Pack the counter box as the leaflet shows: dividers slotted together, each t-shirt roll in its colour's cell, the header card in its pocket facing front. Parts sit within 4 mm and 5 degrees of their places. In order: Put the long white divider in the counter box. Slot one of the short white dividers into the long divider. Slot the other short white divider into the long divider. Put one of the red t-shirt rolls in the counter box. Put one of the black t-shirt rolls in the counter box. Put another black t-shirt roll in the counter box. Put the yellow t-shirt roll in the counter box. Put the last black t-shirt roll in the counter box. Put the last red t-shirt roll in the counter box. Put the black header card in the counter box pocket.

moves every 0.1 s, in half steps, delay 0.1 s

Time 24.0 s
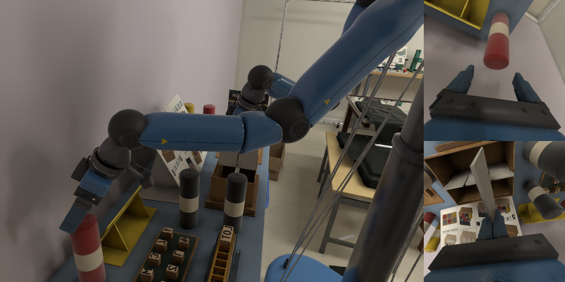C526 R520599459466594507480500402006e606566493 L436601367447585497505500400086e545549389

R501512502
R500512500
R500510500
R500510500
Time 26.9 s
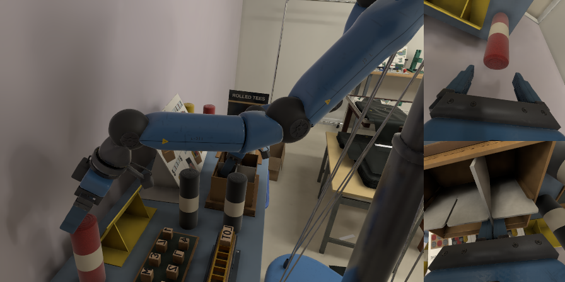C526 R520629459466594507480500402006e609567495 L436601367447585497505500400086e545549389

hold
R500500500
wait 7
R500500500500500500516
hold
hold
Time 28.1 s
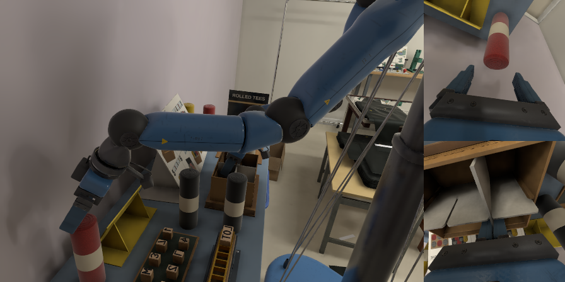C526 R520629459466594507480500402006e609567495 L436601367447585497505500400086e545549389

hold
hold
hold
hold
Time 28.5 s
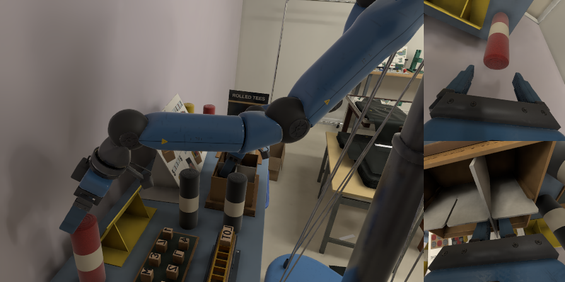C526 R520629459466594507480500402022e609567495 L436601367447585497505500400086e545549389

R501494502
R501486502
R500470500
R498452501499500498514
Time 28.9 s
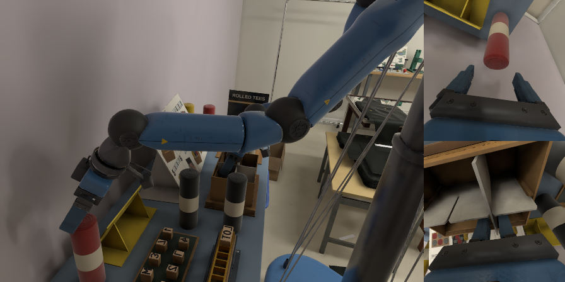C526 R520627460466594507480500402022e609567495 L436601367447585497505500400086e545549389

R499442502
R500440506
R505448524
R510462545
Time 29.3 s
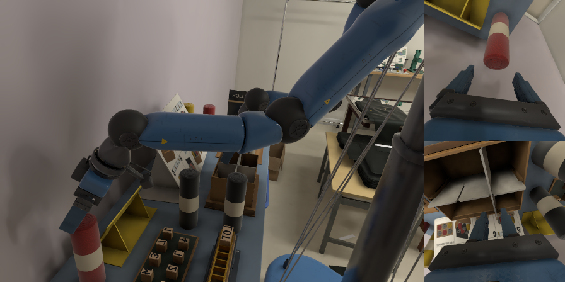C526 R520614461467594507480500402036e609567495 L436601367447585497505500400086e545549389

R513478569
R515488590
R517496597
R520500599
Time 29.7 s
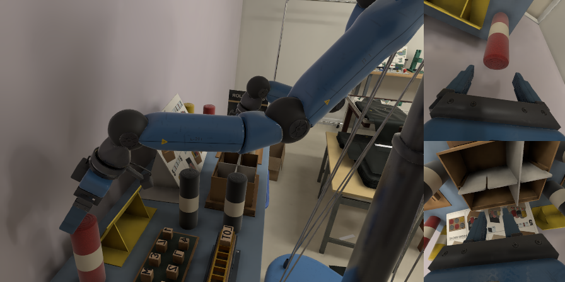C526 R522610477467594506480500402036e614569500 L436601367447585497505500400086e545549389

R518502599
R515504598
R513504596
R511504597
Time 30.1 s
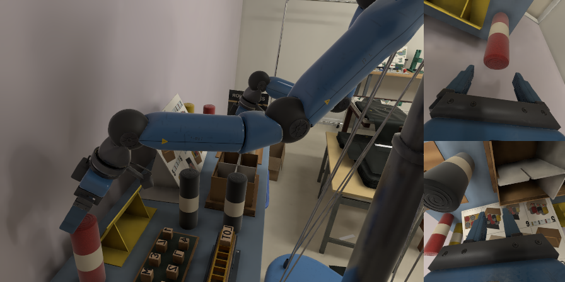C526 R526610499467594506480499402036e623570506 L436601367447585497505500400086e545549389

R514502598
R520502600
R524500599
R530498597
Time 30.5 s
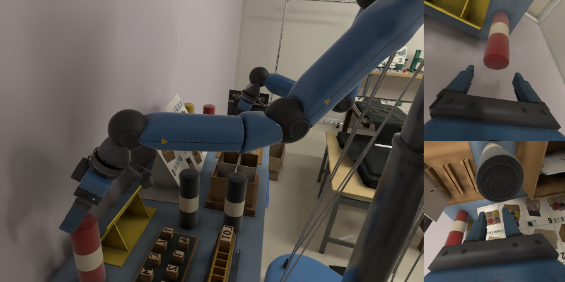C526 R530611521467594506480499402036e627571508 L436601367447585497505500400086e545549389

R537500593
R544502589
R551504585
R556504579
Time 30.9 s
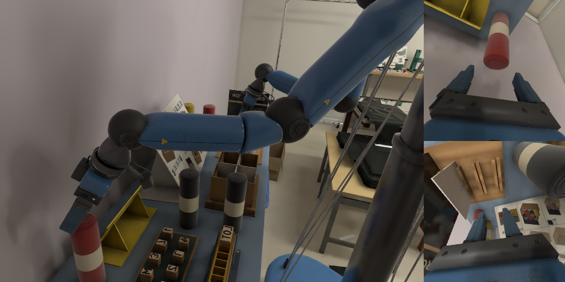C526 R538611541466594506480499402036e630571508 L436601367447585497505500400086e545549389

R554506567
R547508557
R539510545
R531510534
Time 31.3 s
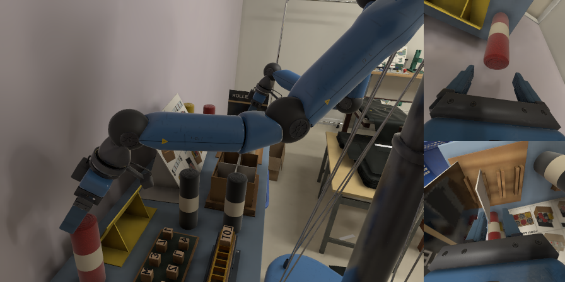C526 R549613555466594506480499402036e633571506 L436601367447585497505500400086e545549389

R520512523
R510512514
R504506507
hold
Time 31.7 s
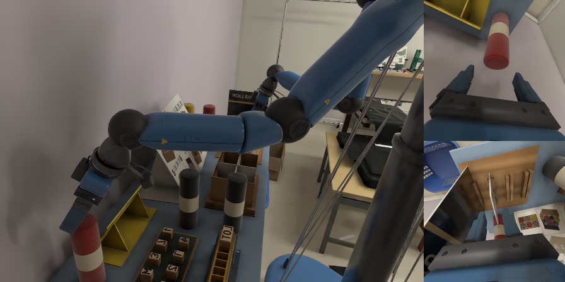C526 R553615560467594506480500402036e634571505 L436601367447585497505500400086e545549389

hold
R500500500
hold
R500508500
R500516500
R499532498
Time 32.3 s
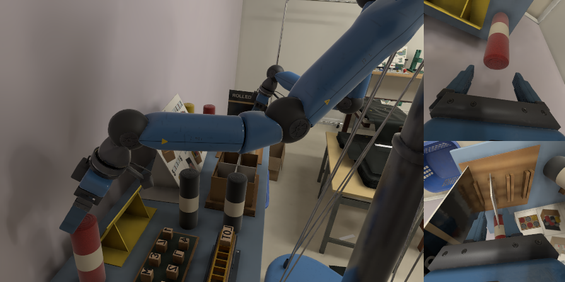C526 R553616560467594507480500402036e634571505 L436601367447585497505500400086e545549389

R499546498
R501550498
R501546498
R500534500
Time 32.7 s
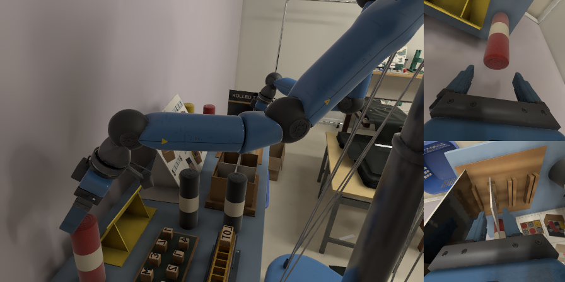C526 R553625560467594507480500402036e634571505 L436601367447585497505500400086e545549389

R500520500501500502464
R500510500
hold
R502502501
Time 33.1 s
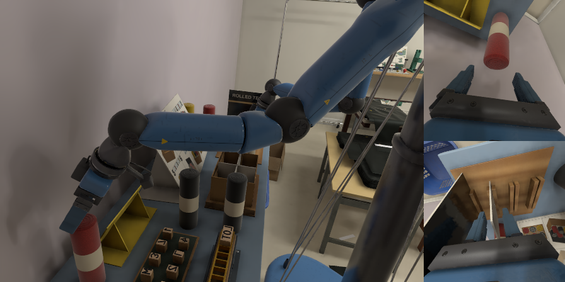C526 R553630559466594507480500402036e635571504 L436601367447585497505500400086e545549389

hold
R500500500
hold
hold
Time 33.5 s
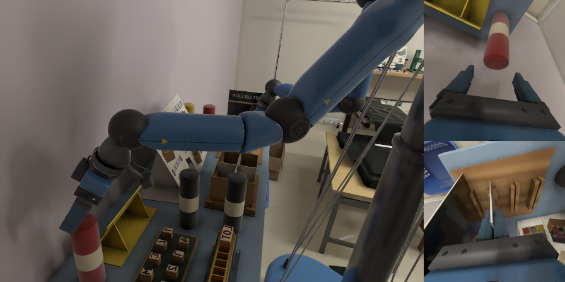C526 R553631560466594507480500402007e635571504 L436601367447585497505500400086e545549389

hold
R500488500
R502476499
R502460499
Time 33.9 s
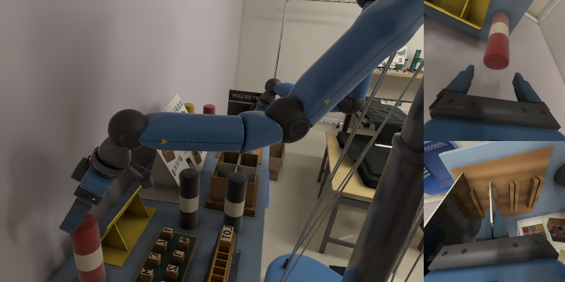C526 R553629560466594507480500402006e635571504 L436601367447585497505500400086e545549389

R499446496
R491438484
R482440468
R469446447
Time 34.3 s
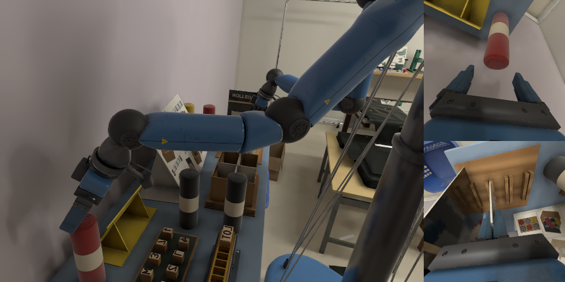C526 R552617557466594507479500402006e635570504 L436601367447585497505500400086e545549389

R457452429
R451458421500500500500
R448462420
R448464418
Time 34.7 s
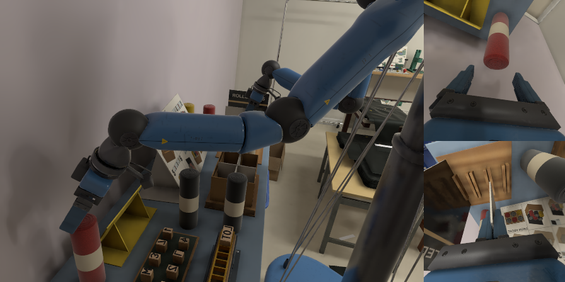C526 R543607542467594508479501402006e634571506 L436601367447585497505500400086e545549389

R449466417
R451466415
R454466412
R458466410
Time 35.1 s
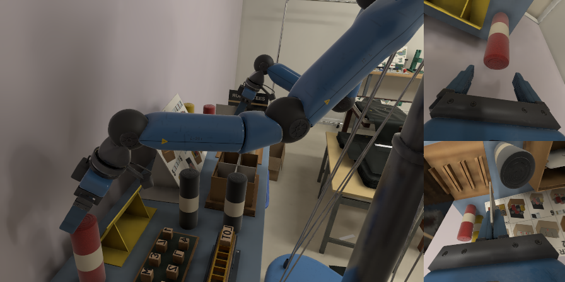C526 R532599523466594508479501402006e627571508 L436601367447585497505500400086e545549389

R462464409
R476462407
R492464406
R513466406
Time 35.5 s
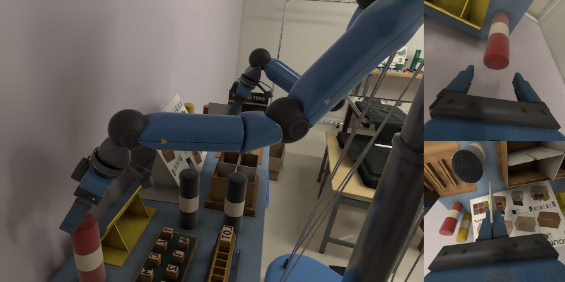C526 R525592503466594508479501402006e618570506 L436601367447585497505500400086e545549389

R529470410
R542476414
R551484420
R546506431
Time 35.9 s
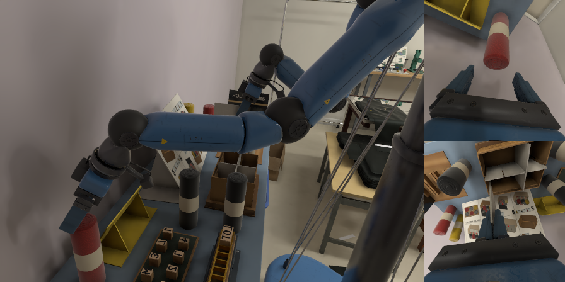C526 R532586483466594508479501402006e617569503 L436601367447585497505500400086e545549389

R537526449
R524538468
R514540483
R506532494
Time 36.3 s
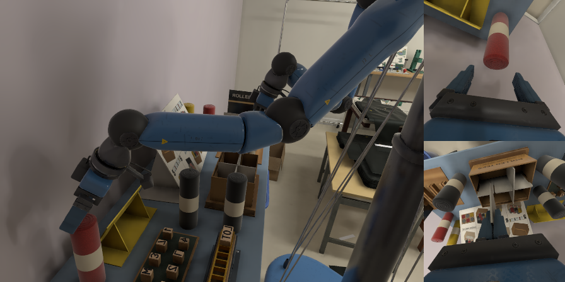C526 R539591473466594508479501402006e622570502 L436601367447585497505500400086e545549389

R504520499
R502510499
hold
hold
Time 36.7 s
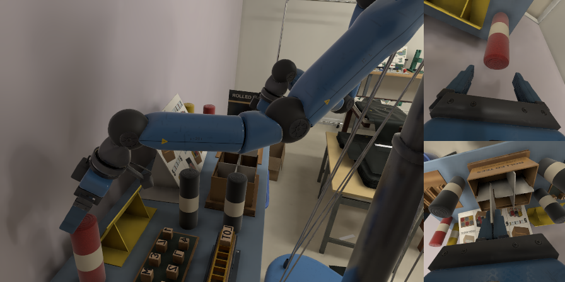C526 R539595473466594507479500402006e624570504 L436601367447585497505500400086e545549389

hold
R500500500
R502502499
R504504499
R502508499
R502510499
